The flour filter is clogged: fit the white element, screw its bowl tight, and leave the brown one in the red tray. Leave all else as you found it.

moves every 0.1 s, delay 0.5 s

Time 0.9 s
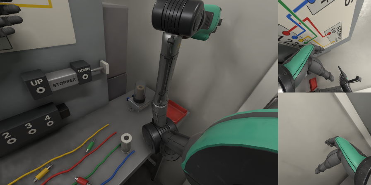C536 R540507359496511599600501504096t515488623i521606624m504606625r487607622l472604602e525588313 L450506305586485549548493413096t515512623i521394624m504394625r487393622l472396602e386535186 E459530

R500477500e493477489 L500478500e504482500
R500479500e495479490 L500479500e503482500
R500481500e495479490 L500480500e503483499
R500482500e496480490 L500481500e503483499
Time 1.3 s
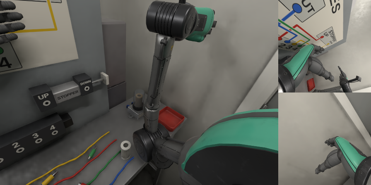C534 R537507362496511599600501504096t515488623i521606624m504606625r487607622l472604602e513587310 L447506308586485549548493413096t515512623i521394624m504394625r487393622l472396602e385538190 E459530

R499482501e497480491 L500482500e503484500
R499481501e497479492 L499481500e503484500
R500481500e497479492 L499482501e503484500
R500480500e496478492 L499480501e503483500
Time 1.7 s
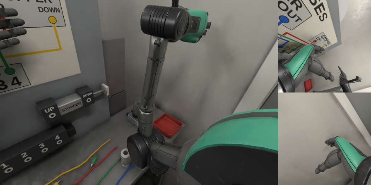C533 R534507365496510599600501504096t515488623i521606624m504606625r487607622l472604602e508588308 L445506311586485549549493413096t515512623i521394624m504394625r487393622l472396602e385540192 E459530

R500480500e496478492 L500480500e503483500
R500481500e496479492 L500481500e502483500
R499482500e497480492 L500482500e502485500
R499481500499500500500e497479493 L500481500e502485501
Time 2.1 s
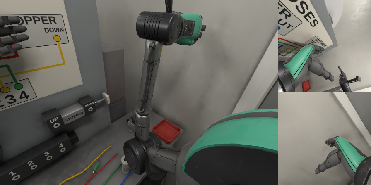C532 R532508367496510599600501504096t515488623i521606624m504606625r487607622l472604602e505588306 L443507313586485549549493413096t515512623i521394624m504394625r487393622l472396602e384542194 E459530

R500479501e495477493 L500479501e502483501
R500480501e495477492 L499479501e502483501
R500480500e496479491 L499480500e502484501
R499479500e495477492 L500480500e502485501
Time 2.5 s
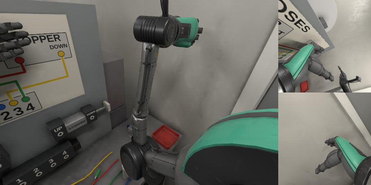C531 R531509369496510599600501504096t515488623i521606624m504606625r487607622l472604602e502588305 L442508315586485549549493413096t515512623i521394624m504394625r487393622l472396602e384544196 E459530

R500478500e493476492 L500478500e502485502
R500480500e493478491 L500480500e502487503
R500483500e494481489 L500484500e502489502
R499488500e495485489 L500488501e502492501
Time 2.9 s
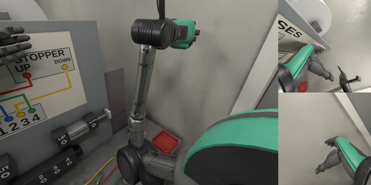C531 R530510370496511599600501504096t515488623i521606624m504606625r487607622l472604602e499589304 L441509316586485549549493413096t515512623i521394624m504394625r487393622l472396602e383547197 E459530

R500493500e494490491 L500493500e502498502
Re494496494 L500498500e501504502
hold
hold
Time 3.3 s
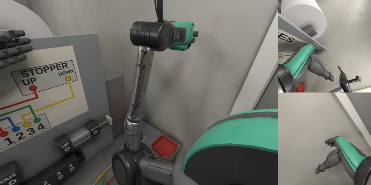C530 R529511371496511599600501504096t515488623i521606624m504606625r487607622l472604602e495588300 L440510316586485549549493413096t515512623i521394624m504394625r487393622l472396602e384551199 E459530

hold
hold
E505502
E526512
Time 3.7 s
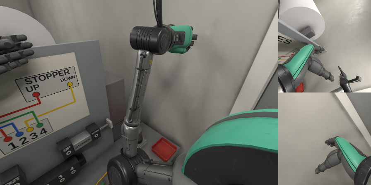C530 R529512371496511599600501504096t515488623i521606624m504606625r487607622l472604602e494588297 L440511317586485549549493413096t515512623i521394624m504394625r487393622l472396602e384554200 E459530

E558526
E592540
E613549
R500499500 E616551
E599544
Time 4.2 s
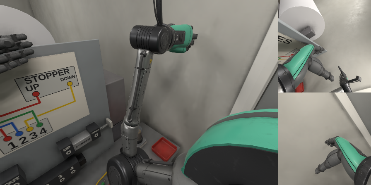C530 R531512370497511599600501503096t515488623i521606624m504606625r487607622l472604602e494588297 L441511317586485548548493412096t515512623i521394624m504394625r487393622l472396602e384553201 E460530

E567529
hold
hold
hold
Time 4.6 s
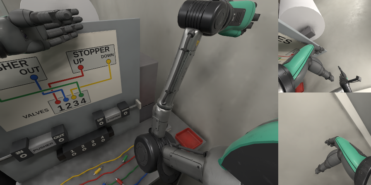C540 R580508351533511594594501467096t515488623i521606624m504606625r487607622l472604602e520584296 L477507334598485514513493401096t515512623i521394624m504394625r487393622l472396602e382550246 E481540

hold
hold
hold
hold
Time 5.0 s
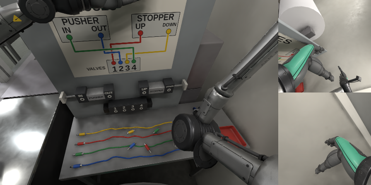C547 R612506324558511580581501441096t515488623i521606624m504606625r487607622l472604602e538581288 L508505337598485485484493402096t515512623i521394624m504394625r487393622l472396602e392547279 E498547

hold
Ri501500500m501500500r500484501l500495502
Ri502500500r500456492l502471507
Rm502500500r502437465l506442492
Ri502500500r503451448l507441464
Rr503477456l505465455
Rl501491468
Rr500500495l500500488
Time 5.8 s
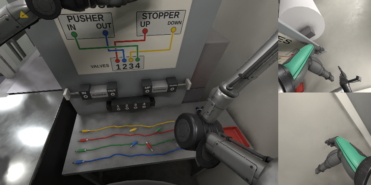C547 R613506323559511580580501441096t515488623i522605624m504606625r487598623l472601604e539581288 L509504337598485484483493402096t515512623i521394624m504394625r487393622l472396602e392547280 E498547

Rr500500496l501500494
hold
Rr500500498l500501497 Li501500500m501500500r500516501l500505502
Rr500500499 Li502500500r500543492l502529507
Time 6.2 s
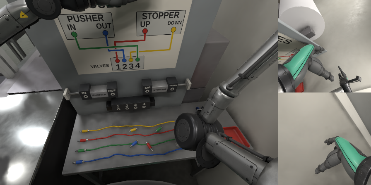C547 R613506323559511580580501441096t515488623i524605624m506606625r490540572l479538569e539581288 L509504337598485484483493402096t515512623i521394624m504394625r487393622l472396602e392547280 E498547

Lm502500500r502563465l506558492
Li502500500r503550448l507559464
Lr503524456l505535455
Ll501509465
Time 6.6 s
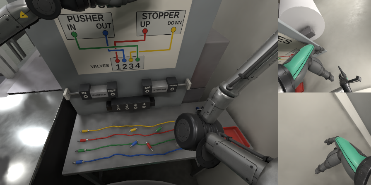C547 R613506323559511580580501441096t515488623i524605624m506606625r490540567l479539560e539581288 L509504337598485484483493402096t515512623i521394624m504394625r487393622l472396602e392547280 E498547

hold
R500500500t500502500i500496501m500498500 Lt500499500i500504501m500502500r500499496l500500494
R500504505498498496500t500507501i500490501m500493500e510510493 L500503500495500499500t500493501i500510501m500507500
R501511512495496491500t500511501i500486501m500488500e524523484 L499508500488500497500t500489501i500514501m500512500
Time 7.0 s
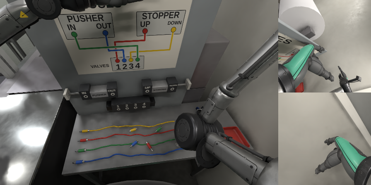C547 R613506323559511580580501441096t515488623i524605624m506606625r490540566l479539560e539581288 L509504337598485484483493402096t515512623i523395624m506394625r490460581l479460584e392547280 E498547

R503522523490492484500t500513501m500488500e544538468 L499515500477500494500t500485501i500512500m500512500
R503533533484488478500t500506500i500496500m500495500e563545449 L499522501467501491500t500488500i500504500m500512500
R501541536480483475500t500505500i500498500m500495500e578538435 L499527501460501489500t500494500i500504500m500505500
R498546536478479477500t500505500i500497500l500500499e572524431 L499529500457501487500t500497500m500505500
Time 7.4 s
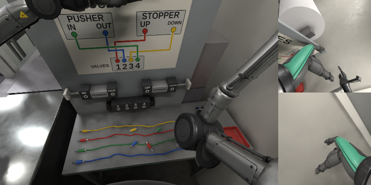C547 R612506323559511580581500441096t515489623i524603625m506605625r490540566l479539560e540583287 L509504337598485485483492402096t515511623i524397625m506395625r491460568l478461560e392547280 E498547

R493550532476476481500t500502500i500500499m500499500l501500500e552512438 L497530500455502486500t500494500i500504500m500501500r500500499
R487551527475475485500i500501500m500499500e539503448 L495529500456503485500t500499500i500500499r499500500
R482552520473475489500i500501500e537497456 L494530500457503484500i500501500m500501500
R479553515471475492500e538490464 L495530500457502484500t500502500
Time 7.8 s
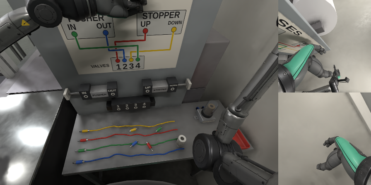C547 R613516335550511586584469455076t515501624i524591626m506594625r490540566l479539560e565599268 L508511338595471493480458412071t515496624i524410626m506410625r490460566l478461559e392551278 E498547

R476552508469474494500e540483471 L496529500457502483500
R473551502468474495500e539478478 L497529499458501481500
R470549495467476496500e537475488 L496530498458500480500
R467547490466477496500 L496530497459500479500i500499500
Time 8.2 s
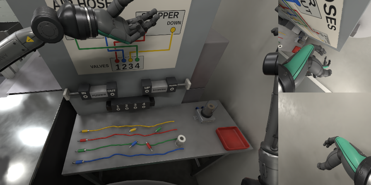C547 R609536347529529591580441494072t515504624i524590625m506591625r490540566l479539560e579602250 L507522339588455512467421448065t515492624i524413625m506412625r490460566l478461559e390554276 E498547

R465545486465477496500 L495530497460499478500
R464545483465478496500 L495529498460497478500
R464544481465479496500 L496530497460495477500
R464544480465479496500e517477526 L497530496461494476500
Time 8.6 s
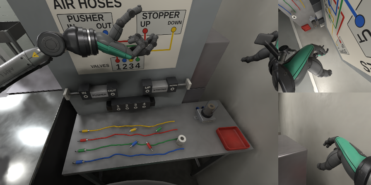C547 R596562350499569572564445554072t515504624i524590625m506591625r490540566l479539560e599593236 L504536339575451545442419509066t515494624i524413626m506413625r490460566l478461559e389561270 E498547

R465542479467481497500e511480529 L497530496462493476500
R467540479469483497500 L496530497462491476500
R472534481474485497500 L496530496463490475500
R476528484479487497500 L496531495464489474500
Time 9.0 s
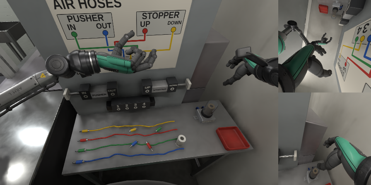C547 R581583342488595528538479590072t515504624i524590625m506591625r490540566l479539560e609584241 L502549339559466573421460545066t515494624i524413626m506413625r490460566l478461559e388568264 E498547

R483519489485491498500 L496531495464488474500
R489512493491495499500 L495531495464488474500
R495506496495497500500 L495531495466487473500
L494532495466486472500e521529469
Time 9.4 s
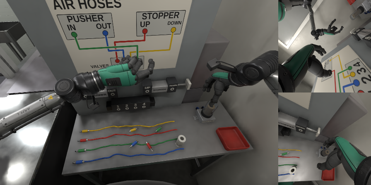C547 R567602331493597479513522597072t515504624i524590625m506591625r490540566l479539560e610579252 L499563339542496591411517542066t515494624i524412626m506413625r490460566l478461559e389575256 E498547

R500499500500500500500 L493532494467485471500e523526467
L492532493468485471500e526524465
L491532492469484471500
L491533491469483471500
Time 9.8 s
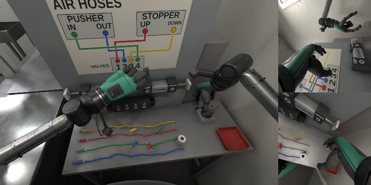C547 R561609326499592460503540592072t515504624i524590625m506591625r490540566l479539560e607581257 L497578337532532589423564505066t515494624i524412626m506413625r490460566l478461559e395587245 E498547

L490533490470482470500
R501500500 L489533489471481470500
L489533487471480470500
L489532485472479471500e536503465
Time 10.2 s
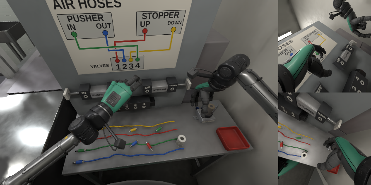C547 R560609326499591459502541591072t515504624i524590625m506591625r490540566l479539560e607581258 L494591334534556576454580461066t515494624i524412626m506413625r490460566l478461559e402594234 E498547

L489531485473479472500
L489529486475480474500
L492522489480484480500e521498484
L495514492487489487500e505499494
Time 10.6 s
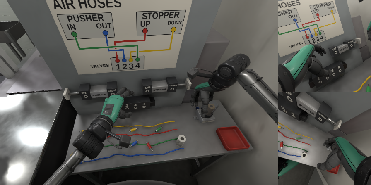C547 R561609326499591459502541591072t515504624i524590625m506591625r490540566l479539560e607581257 L490608329547569555509558419066t515494624i524412626m506413625r490460566l478461559e420602213 E498547

L497507496493494493500e498500499
Le498500500
hold
hold
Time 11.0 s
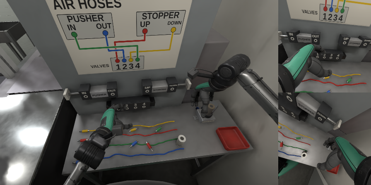C547 R561609326499591459502541591072t515504624i524590625m506591625r490540566l479539560e607581257 L486619323560567545546518413066t515494624i524412626m506413625r490460566l478461559e430602204 E498547

hold
B501495492
L500500500 B501486477
B502476460
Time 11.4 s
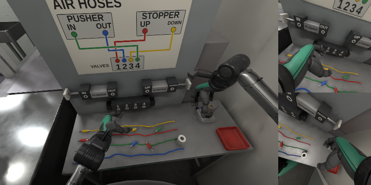C547 R561609326499591459502541591072t515504624i524590625m506591625r490540566l479539560e607581257 L485623320564564543556500417066t515494624i524412626m506413625r490460566l478461559e432601202 E498547

B502468446
B503462438
B502462438
B502466444
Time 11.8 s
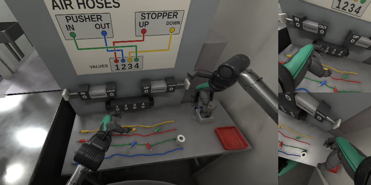C547 R561609326500591459503541591072t515504624i524590625m506591625r490540566l479539560e609581258 L486623321564564543556500417066t515494624i524412626m506413625r490460566l478461559e434601202 E498547

B502474456
B502485473
hold
hold
